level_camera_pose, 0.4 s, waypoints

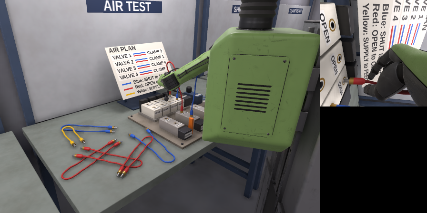R 57 377 1164, 47 50 73, -76 -19 62, 0, tips 19 33 125, 21 62 126, 6 33 91, -10 41 110. Base. Camera 1361, 0 39 92, 100 0 0
R514594541547550573424481562000t500500500i500500500m500500500r500500500 B500500500

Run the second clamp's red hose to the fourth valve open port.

R514595544547550572424480563000r500501501
